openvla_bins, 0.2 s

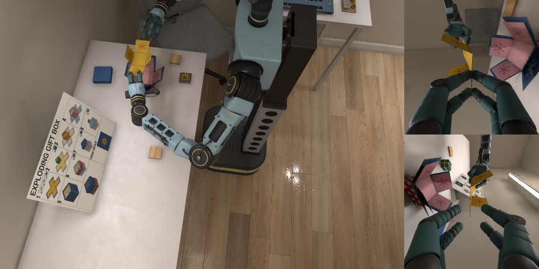R -249 -456 1373, -40 88 -25, 1 -27 -96, 32, tips 18 -24 131, 19 24 131, -19 24 131, -19 -24 131. L -287 -258 1300, -19 -83 52, -3 54 84, 0, tips 18 6 130, 19 -5 130, -19 -6 130, -19 5 130. Base. Camera 2118, 2 -37 -93

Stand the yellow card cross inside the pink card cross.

126 131 127 128 128 128 55 128 131 128 128 124 128 128 124 127 128 132 128 128 128 128 128 128 128 0 128 128 128 128 128 128 128 128 128 128 128 128 128 128 128
